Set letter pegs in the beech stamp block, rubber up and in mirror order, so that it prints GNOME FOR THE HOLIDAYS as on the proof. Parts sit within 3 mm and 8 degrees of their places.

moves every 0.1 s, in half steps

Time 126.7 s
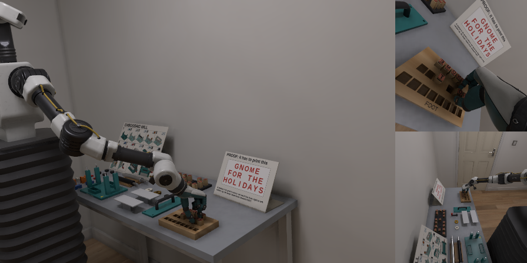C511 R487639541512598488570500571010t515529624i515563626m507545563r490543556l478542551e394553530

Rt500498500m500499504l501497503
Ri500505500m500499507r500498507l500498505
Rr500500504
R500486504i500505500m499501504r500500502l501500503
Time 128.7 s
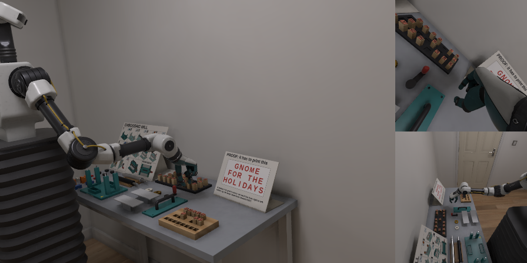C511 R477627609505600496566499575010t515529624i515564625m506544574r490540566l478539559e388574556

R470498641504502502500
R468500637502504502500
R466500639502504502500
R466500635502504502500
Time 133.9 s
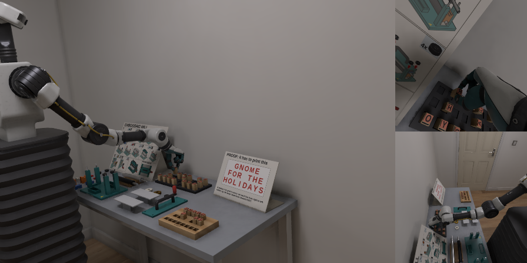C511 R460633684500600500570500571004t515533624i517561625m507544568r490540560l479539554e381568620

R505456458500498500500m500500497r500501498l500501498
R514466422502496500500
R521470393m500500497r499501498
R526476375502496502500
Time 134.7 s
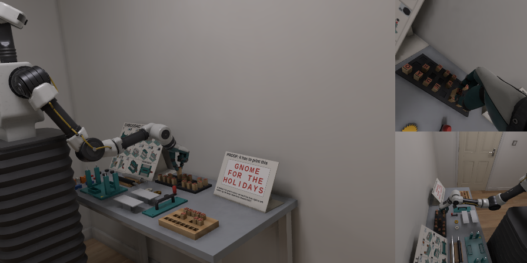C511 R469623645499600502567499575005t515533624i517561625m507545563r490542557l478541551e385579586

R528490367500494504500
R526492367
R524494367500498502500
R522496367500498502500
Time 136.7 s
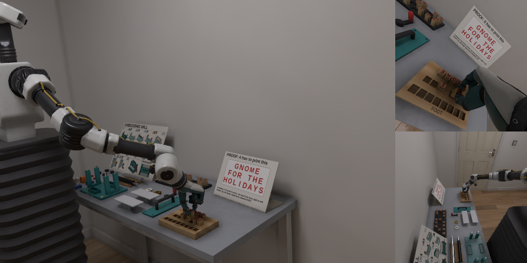C511 R483633545500600500570500571005t516533624i517561625m507545563r490543556l478541551e396547527

hold
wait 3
R498494504
hold
R496494504
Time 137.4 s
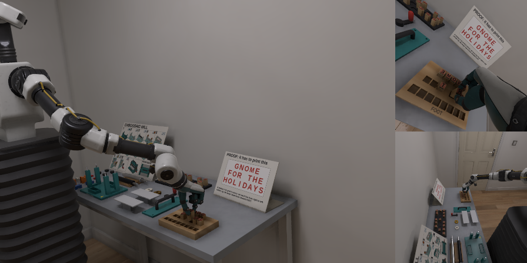C511 R483633545500600500570500571005t516533624i517561625m507545563r490543556l478541551e396547527

hold
hold
hold
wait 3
R498502502
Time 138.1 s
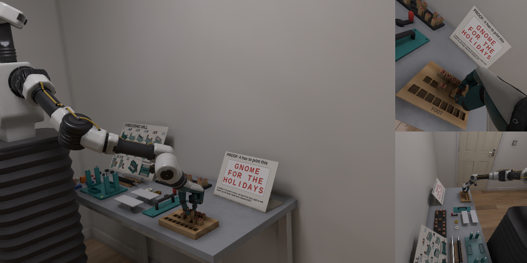C511 R483633545500600500570500571005t516533624i517561625m507545563r490543556l478541551e396547527

R498508502
R498510502
R500506502
R500506502
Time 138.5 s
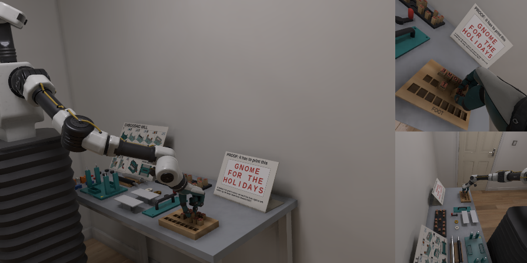C511 R484635545500600500570500571005t516533624i517561625m507545563r490543556l478541551e397549529

R500504504
hold
hold
hold
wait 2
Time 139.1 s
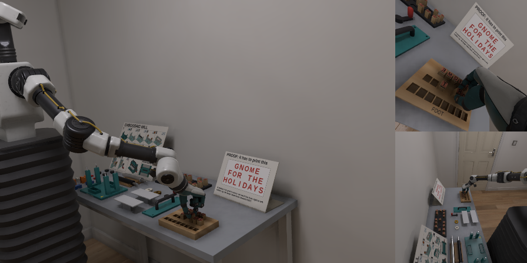C511 R484636545500600500570500571005t516533624i517561625m507545563r490543556l478541551e397551531

R498502502
R496510502
R496512502
R496508502t502512497i501488496
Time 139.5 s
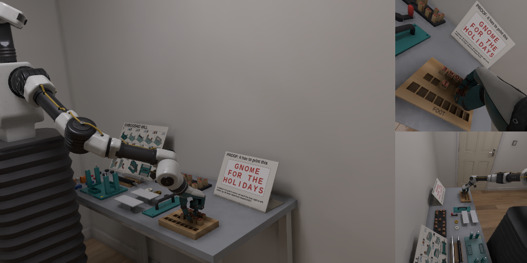C511 R484638545500600500570500571005t516533624i517561625m507545563r490543556l478541551e398552533

R496502502t500504499i500496499
Rt500499500i500501500
Rt500497500i500504500
Rt500497500i500504500
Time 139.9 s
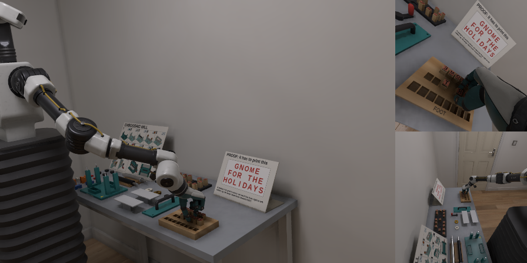C511 R484639545500600500570500571008t516531624i516562625m507545563r490543556l478541551e398553534

hold
hold
Ri500503501
R498494502i500503501
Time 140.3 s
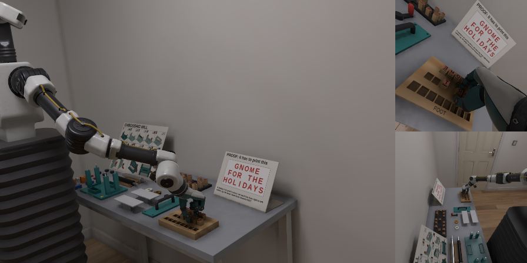C511 R484639544500600500570500571010t516529624i516563625m507545563r490543556l478541551e398553533

R498486502i500504501
R498476502
R498468502i500503500
R496464504t499500500i499500500m500499512r500497510l501498508
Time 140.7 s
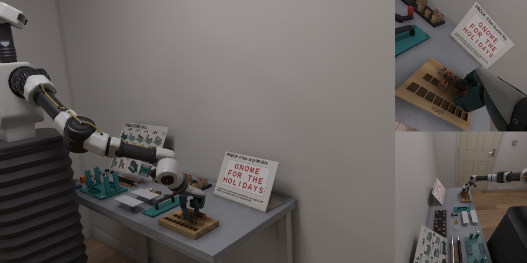C511 R484636544500600500570500571012t516529624i516567626m507545563r490543556l478541551e397550530

R493464518500494500500i499498500m500499508r500498507l501498506
R491462536498486500500m500500506
R484462568498476498500m500500502r500500502l500500502
R477462595498466498500
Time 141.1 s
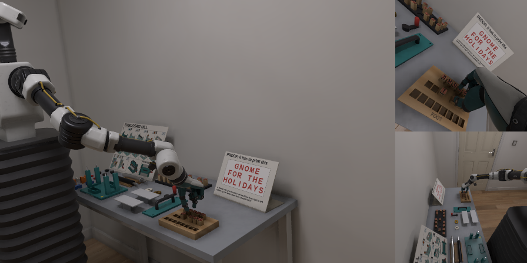C511 R483630549500600499566500575011t515529624i515565626m507544571r490541563l479539557e396546526

R471464609498462496500m499500502r500500502l500500502
R471466603498464496500
R476474577498472496500m500500501r500500501
R484480552500482498500
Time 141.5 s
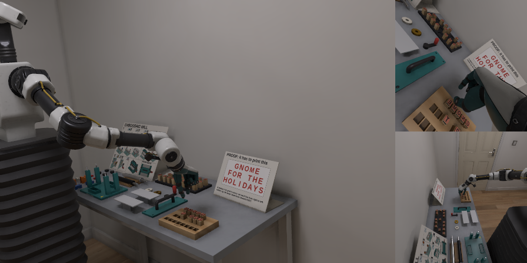C511 R478624568503600498546500589011t515529624i516565626m506543574r490541566l479539559e396547526

R491490526500490500500
hold
hold
hold
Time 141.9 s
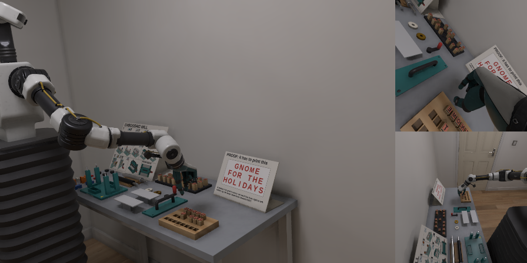C511 R477623573504600498540500592011t515529624i515565626m507543574r490540566l479539560e396547527

hold
hold
hold
R498498500
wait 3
B500499501
B499494502
B499487504
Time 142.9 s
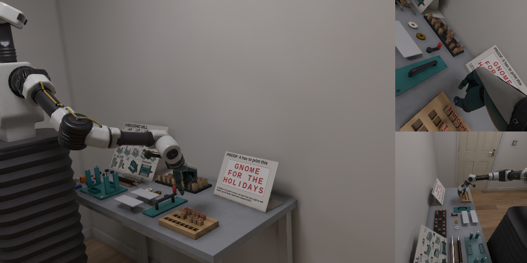C511 R477623573504600498540500592011t515529624i515565626m507543574r490540566l479539560e396547526

B498480506
B497474509
B497468511
B497464512
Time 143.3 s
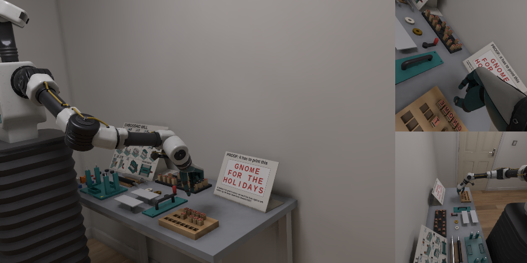C511 R485623568504600499538500593011t515529624i515565626m507543574r490540566l479539560e405548520

B497462513
B496459514
B496458514
B496457514
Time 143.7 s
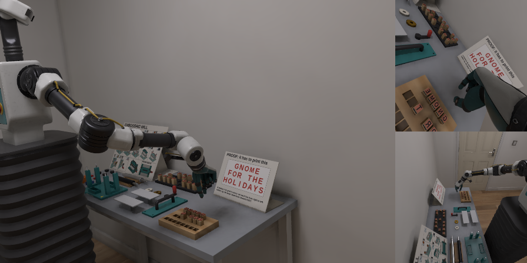C511 R495623562504600499535500594011t515529624i515565626m507543574r490540566l479539560e419548510

B496457514
B496460514
B497464513
B497469511
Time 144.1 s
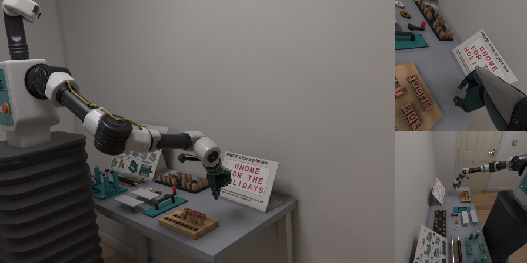C511 R510623555504600499530500595011t515529624i515565626m507543574r490540566l479539560e434547501

B497473509
B498479507
B499485505
B499493502
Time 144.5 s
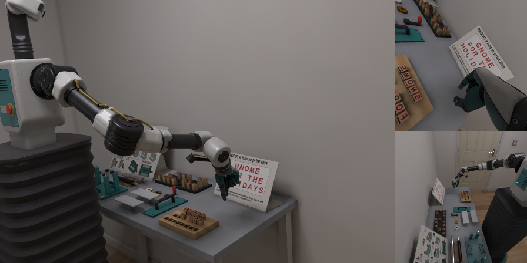C511 R516623552504600499528500596011t515529624i515565626m507543574r490540566l479539560e442547496

hold
hold
R496494502
hold
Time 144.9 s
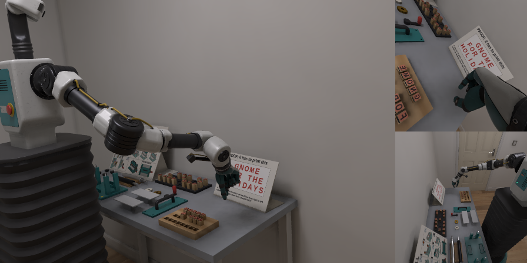C511 R516623553504600499528500596011t515529624i515565626m507543574r490540566l479539560e442547496

hold
R494500514500494500500
R485500536500486498500
R474502569500474496500
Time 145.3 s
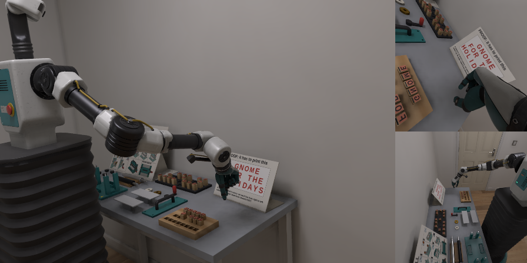C511 R515623555504600499524500597011t515529624i515565626m507543574r490540566l479539560e442549498

R463504597500462496500
R456506617500454496500
R454508627500452494500
R452508631502450494500
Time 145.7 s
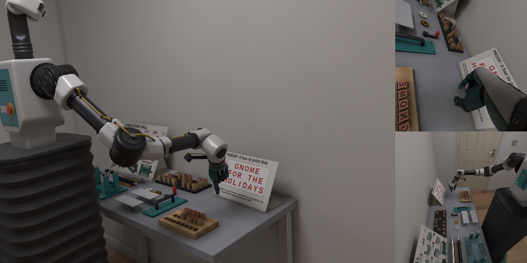C511 R508625576507600501496499600011t515529624i515565626m507543574r490540566l479539560e440562512

R450508630502450494500
R450506630502450494500
R450506628502452494500
R448506628502452494500
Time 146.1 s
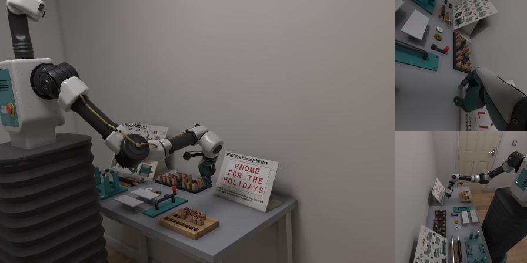C511 R500627598510599505467498595011t515529624i515565626m507543574r490540566l479539560e438570537

R446508626502454494500
R448510620502456494500
R450514612502458494500
R459516589500466494500
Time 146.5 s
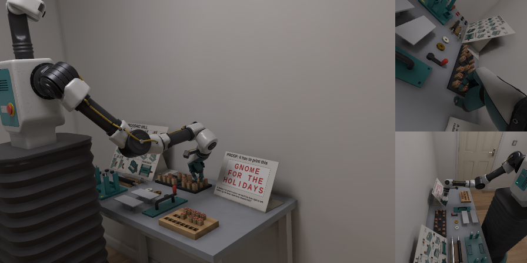C511 R489630625511599511437499578011t515529624i515565626m507543574r490540566l479539560e436568562

R470518561500476496500
R485518530500488498500
R494514510
hold
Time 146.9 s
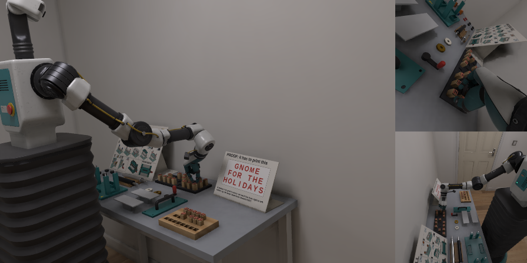C511 R486634634512599512429500570011t515529624i515565626m507543574r490540566l479539560e436563573

hold
hold
R496496500
hold
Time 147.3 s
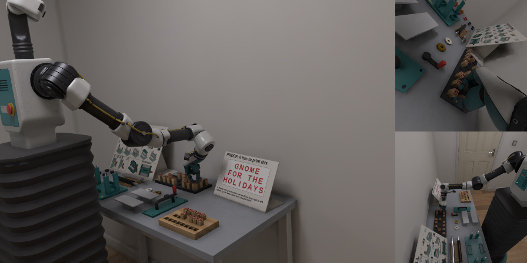C511 R486635634512599512429500570011t515529624i515565626m507543574r490540566l479539560e436563573

hold
hold
hold
hold
R498496498
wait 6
R494504502
R494512504502498498500
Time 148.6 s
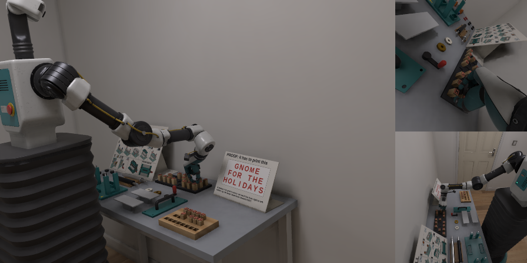C511 R486636634512599512429500570011t515529624i515565626m507543574r490540566l479539560e436563573

R494518504
R496518502
R496512500500500500500
R496506500t500504500i500494500
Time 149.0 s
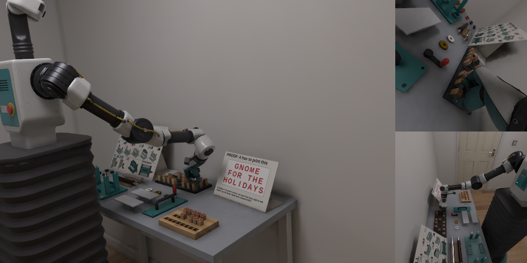C511 R485639634512598513428500570010t515529624i515565626m507543574r490540566l479539560e437561576

hold
R496496500t500504500i501493499
Rt500502499
Rt501509497i502490496m500500498r500500498l500500498
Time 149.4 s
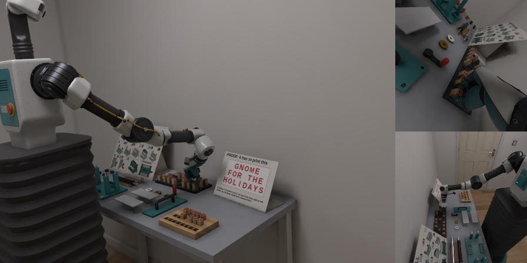C511 R485639634512598513428500570006t515530624i516560626m507543574r490540566l479539560e437560576

Rt501516495i502485494m500500497r500500497
R496494498t501518494i502484494m500500497r500500497l501500497
R498484500m500500497r500500497
R498472500t502517495m500500497r500500497l501501498
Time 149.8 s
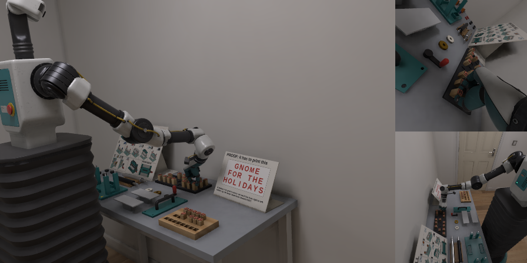C511 R485638634512598513428500570005t515532624i516560625m507544570r490540562l479539556e437561576

R498454500t502516495m500500497r500500497l501501498
R496446496500502500500m500500497r500500497l500500498
R494450488500508500500m500500497l500500498
R493464476500514500500m500500497r500501497l500500498
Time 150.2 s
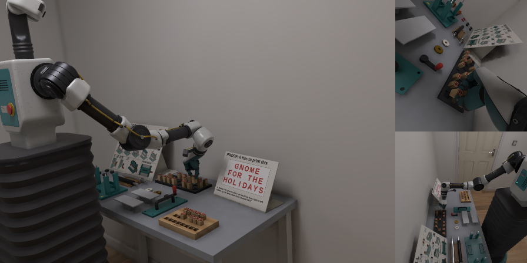C511 R485629633513598512431500572005t515532624i516560625m507544566r490540559l479540554e434566570

R489472456498526500500
R486474442498538498500m500501497l500501498
R484474427498548498500
R481476411498558498500r500501499
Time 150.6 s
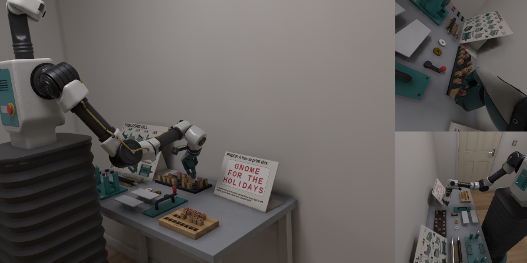C511 R483625621516598507452501588005t515532624i516560625m507545563r490541557l478541551e428576553

R479476397498568498500
R476482385498574498500
R474486375500580498500t503516495r499501499l500501500
R474494369500580498500
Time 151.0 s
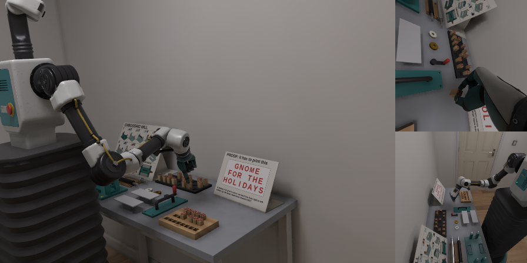C511 R479622598519598497500503600005t515532624i516560625m507545563r490542556l478542551e419580522

R474498369500578500500
R476506373502574500500
R478510379502568500500
R480516383502562498500
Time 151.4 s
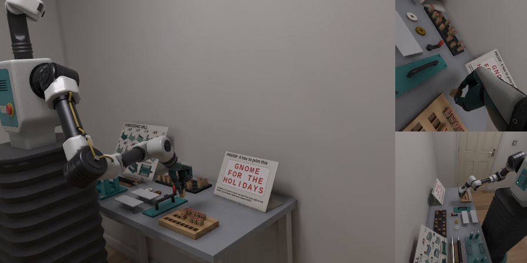C511 R475623576515598491542502591005t516532624i516560625m507545563r489543556l478542551e412569493

R481518391502556498500
R485522413502544498500
R490524438502532498500
R495532466500520500500
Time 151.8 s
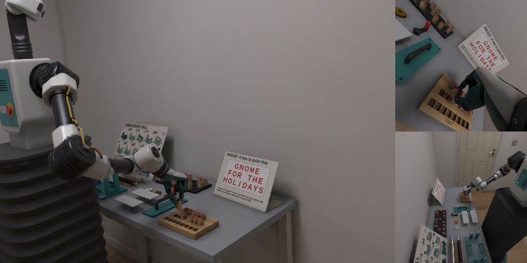C511 R471628557513599489569499573005t516532624i516560625m507545563r489543556l478542551e409557480

R498538488
R500528502
R500512504
hold
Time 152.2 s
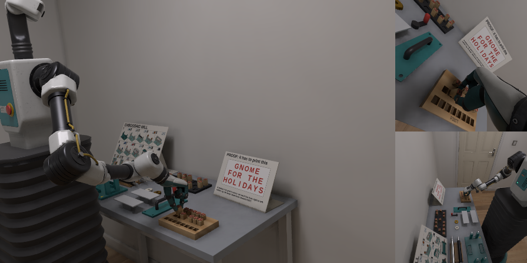C511 R471633556512599488570500571005t516532624i516560625m507545563r489543556l478542551e404562482

hold
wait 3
R500500506
R502500506
hold
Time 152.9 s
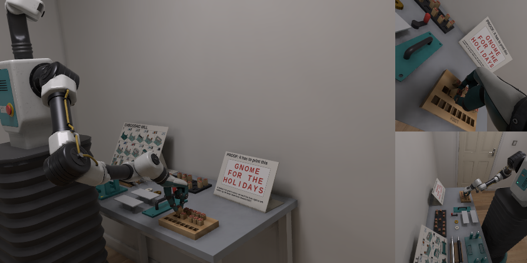C511 R471633556512599488570500571005t516532624i516560625m507545563r489543556l478542551e404563482

hold
hold
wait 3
R496504504
R494508506
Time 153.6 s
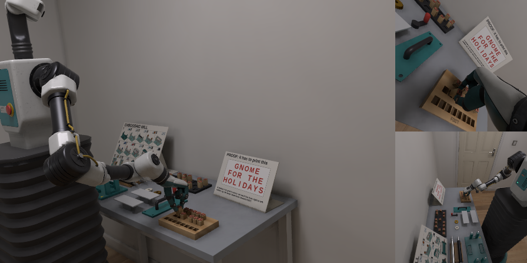C511 R471634556512599488570500571005t516532624i516560625m507545563r489543556l478542551e403563483

R498510504
R502508502
R506508500t501516495
R504506502
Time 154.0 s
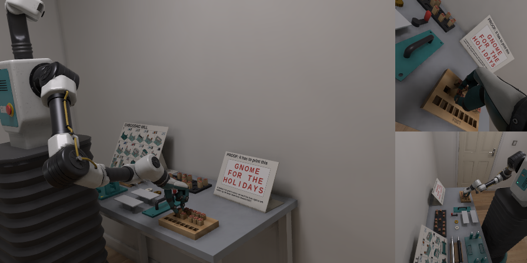C511 R472636556512599488570500571005t516532624i516560625m507545563r489543556l478542551e402565484

R502502502
R500500502
hold
hold
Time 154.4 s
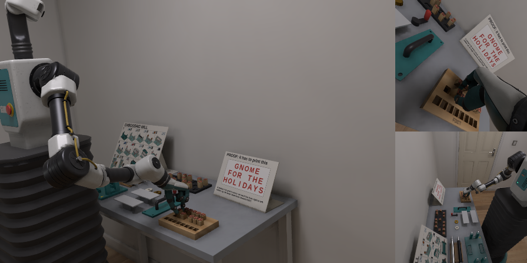C511 R472636556512599488570500571005t516532624i516560625m507545563r489543556l478542551e402565484

hold
R500504504
R498512504
R498514504
R498510504t501512496i502488496
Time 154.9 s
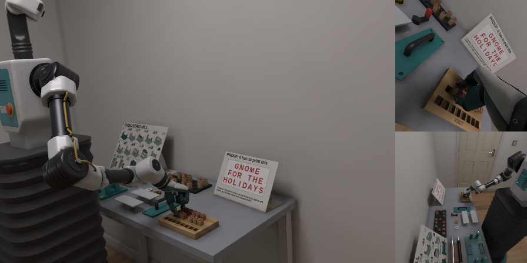C511 R472638557512599488570500571005t515532624i516560625m507545563r489543556l478542551e400567486

R500504504t500504499i500496499
R500502502t500499500i500501500
Rt500497500i500503500
Rt500496500i499504500
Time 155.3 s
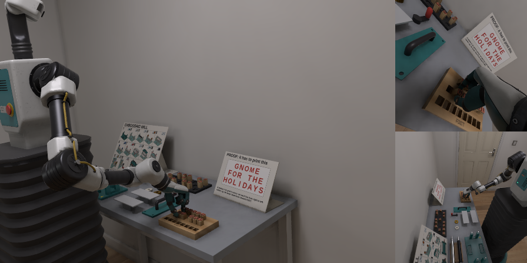C511 R472639557512599488570500571008t515530624i516562625m507545563r489543556l478542551e400568486

hold
Rt500499500
Ri500503500
R500496504i500504500
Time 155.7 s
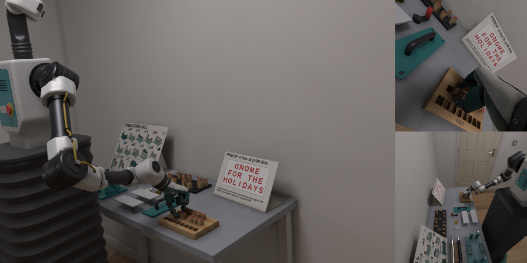C511 R472639557512599488570500571011t515528624i515563625m507545563r489543556l478542551e400568486

R500488504
R500480504
R500472502i499503500
R500470504m499499511r501498510l501497508
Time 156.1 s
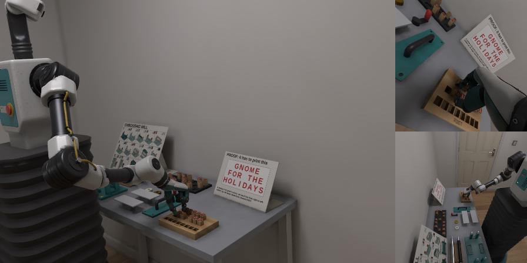C511 R472637557512599488570500571013t515528624i515566625m507545563r489543556l478542551e401566485

R497468522500492500500t500505499i500495499r501498509
R495470546500484500500t500501500i500498500r500499508
R491472582498468500500t500505499i501496499r500500502
R488474612498458500500t500499501i500500501m500500501r500500501l500500501
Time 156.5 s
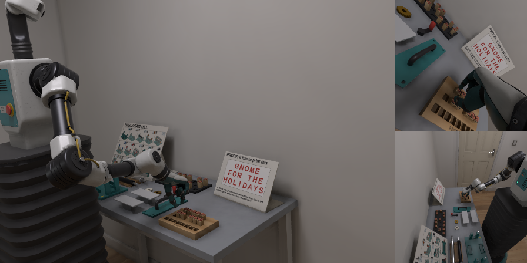C511 R471631564513598489562500578009t515530624i515564625m506543573r490541565l479539559e403568488

R486476634498448500500t500503499i500496499l501500500
R486482640500444500500t501509497i501490497m500500497r500500497l500500498
R486486640500442500500t500498501i500501501m500500501r500500501l501500500
R486490640500440500500i499505502r500500501l500500501
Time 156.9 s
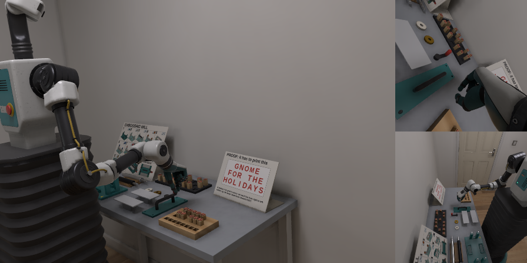C511 R468627590517598494531501595000t516535622i516559624m506543572r490540564l479539558e401583512

R486492642500438500500
R484496642502438500500
R482498639502436500500t500499500
R482502637500434500500
